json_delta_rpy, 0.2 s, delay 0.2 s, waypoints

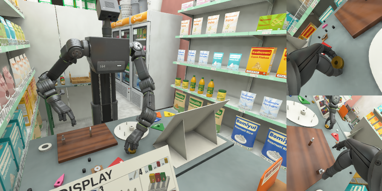R 320 -320 152, 0 0 -100, 82 57 0, 81, tips 13 -11 103, 20 89 104, 5 89 105, -8 34 56, -18 33 50. L 522 -40 14, 0 0 -100, -17 98 0, 40, tips 13 -12 105, 20 -64 106, 5 -65 106, -8 -34 56, -18 -33 50. Base. Camera 1103 -332 540, -81 49 -32, 51 86 3

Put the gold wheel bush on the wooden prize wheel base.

{"right": {"position": {"x": 0.1, "y": -0.2, "z": -0.1}, "rotation": {"roll": 0.1, "pitch": -0.2, "yaw": -0.1}, "thumb": {"thumb_x": -0.1, "thumb_y": 0.3, "thumb_z": 0.1}, "index": {"index_x": -0.5, "index_y": 0.0, "index_z": 0.0}, "middle": {"middle_x": -0.5, "middle_y": 0.0, "middle_z": 0.0}, "ring": {"ring_x": -0.2, "ring_y": 0.2, "ring_z": -0.1}, "little": {"little_x": -0.3, "little_y": 0.1, "little_z": 0.2}}, "left": {"position": {"x": 0.0, "y": 0.5, "z": -1.2}, "rotation": {"roll": 0.1, "pitch": -0.3, "yaw": 0.1}, "grip": 0.28, "thumb": {"thumb_x": 0.8, "thumb_y": -7.8, "thumb_z": -1.1}, "index": {"index_x": 0.1, "index_y": 3.6, "index_z": -0.9}, "middle": {"middle_x": 0.0, "middle_y": 5.1, "middle_z": -1.1}, "ring": {"ring_x": 0.0, "ring_y": 0.0, "ring_z": -3.0}, "little": {"little_x": 1.0, "little_y": 0.0, "little_z": -2.0}}, "base": {"forward": 0.3, "left": -0.7, "turn_left": 0.0}}
